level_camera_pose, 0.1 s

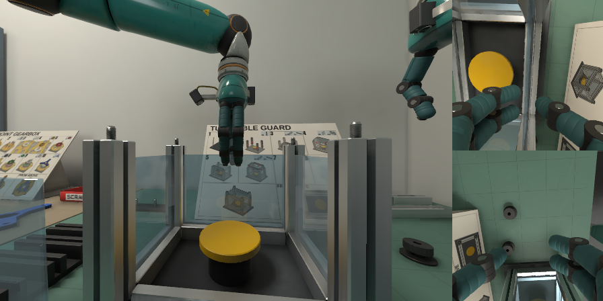R 303 -63 201, 1 100 -1, -10 0 -100, 43, tips 0 -30 145, 12 30 146, -12 30 147. L 12 13 285, -1 100 -6, 10 6 99, 15, tips 0 16 145, 12 -15 146, -12 -15 146. Base. Head 6 0. Camera 177, 0 0 100, 100 0 0
R576484300501600499490500400043t500500500i500500500m500500500 L503503321499600494510506599015t500500500i500500500m500500500 B500500500 E500500

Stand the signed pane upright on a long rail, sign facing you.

R576484300501600499490500400044 L503499321499600494510506599015m500501500
